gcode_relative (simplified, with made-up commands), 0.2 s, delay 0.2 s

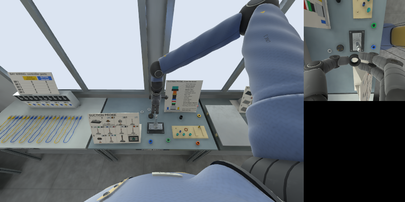R 620 -123 290, 0 1 -100, -97 25 0, 21, tips 0 -24 158, 15 19 160, -15 20 160. Base. Head -9 48. Camera 135 -19 947, 66 -10 -75, -16 -99 0

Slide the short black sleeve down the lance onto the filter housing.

G91 G1 X-0.8 Y-0.5 Z-0.5 A0.0 B0.0 C0.0 S6.1
